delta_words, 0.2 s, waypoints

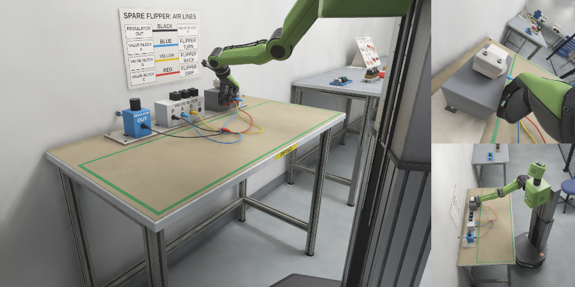R 44 336 1363, -15 99 -3, 73 13 67, 5, tips 15 36 124, 24 57 126, 4 55 125, -10 43 56. Base. Camera 1245, 0 37 93, 100 1 0

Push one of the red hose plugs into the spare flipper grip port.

R right 5 down 1 near 2 tipright 1 close 5t503527488i496484494m501488494r500499500 B500500500
